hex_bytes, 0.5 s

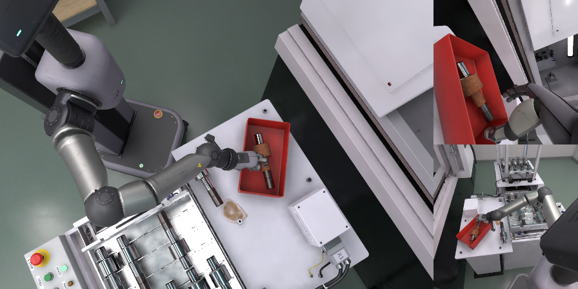R 112 988 154, 26 94 -23, 95 -21 23, 62, tips 13 2 104, 20 77 105, 5 76 105, -8 34 55. Camera 1120, 0 98 22, 100 0 0

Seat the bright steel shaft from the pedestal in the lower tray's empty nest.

73E2587587C67E563139B800800800800800800800800800800800800
